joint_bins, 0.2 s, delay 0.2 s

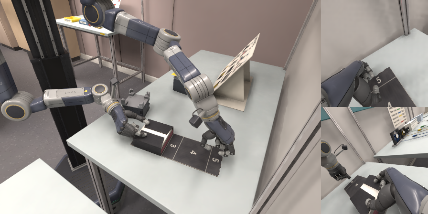R joints -50 16 -19 75 -66 -59 155, 451 192 52, 60 70 -39, 77 -64 3, 34, tips 16 13 124, 15 81 125, 6 44 74, -10 40 66, -21 39 60. L joints 35 72 -86 49 49 -61 54, 670 330 38, -10 -6 -99, -85 -52 12, 14, tips 17 -27 106, 18 -67 108, 6 -44 75, -10 -40 66, -21 -39 60. Torso joints 612. Base. Camera 904 -73 527, -65 48 -58, 58 82 3

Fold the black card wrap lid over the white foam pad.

128 128 128 128 128 128 128 87 128 128 128 128 128 128 128 128 128 128 128 128 128 128 128 125 128 129 122 129 131 125 37 128 128 128 128 128 128 128 128 128 128 128 128 128 128 128 128 128 128 128
